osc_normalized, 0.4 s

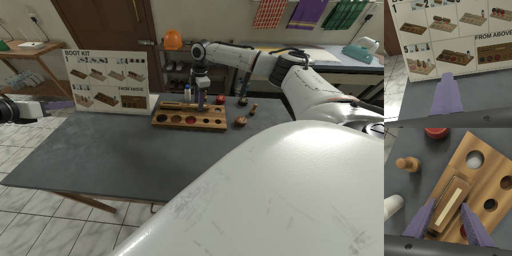R 522 -423 852, 0 0 -100, -92 38 0, 54. L 769 65 953, 59 -60 -54, -71 -70 0, 0. Base. Head -40 49. Camera 130 -50 1278, 51 -42 -75, -64 -77 0

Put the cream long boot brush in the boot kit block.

[-0.001, -0.004, 0.037, 0.001, 0.002, 0.375, 0.15, 0.000, 0.000, 0.000, 0.000, 0.000, 0.000, 1.00, 0.000, 0.000, 0.000, 0.000, 0.000]
